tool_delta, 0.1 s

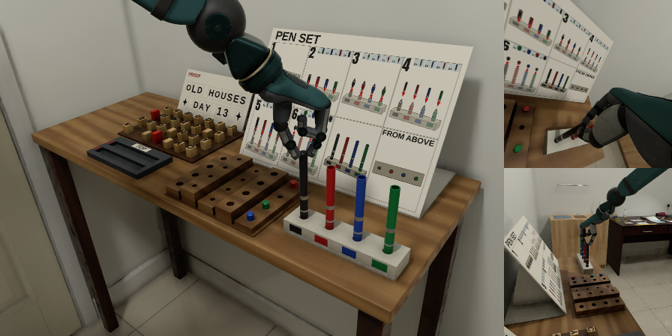R 59 303 591, 1 100 0, 99 -1 15, 1, tips 16 37 123, 17 60 124, 7 45 63. Camera 1257, -3 48 87, 100 7 0

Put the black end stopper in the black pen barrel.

R500500500500500500499t502510497i501491497m500500500
